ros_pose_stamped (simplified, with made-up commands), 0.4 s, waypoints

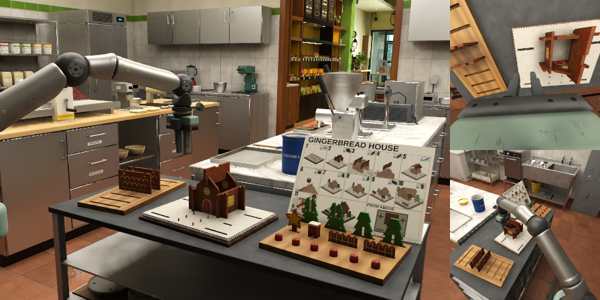R 654 -300 216, 0 0 -100, -10 -100 0, 22. Base. Camera -556 -1189 525, 84 50 -20, 51 -86 1
pose: {position: {x: 0.6537, y: -0.2998, z: 0.2159}, orientation: {x: 0.999, y: -0.049, z: 0.002, w: 0.000}}
gripper: {position: 0.0218}
base: {forward: 0.0000, left: 0.0000, turn_left: 0.000}

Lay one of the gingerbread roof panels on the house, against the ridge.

pose: {position: {x: 0.6535, y: -0.3007, z: 0.2157}, orientation: {x: 0.999, y: -0.049, z: 0.002, w: 0.000}}
base: {forward: 0.0012, left: 0.0925, turn_left: -0.004}
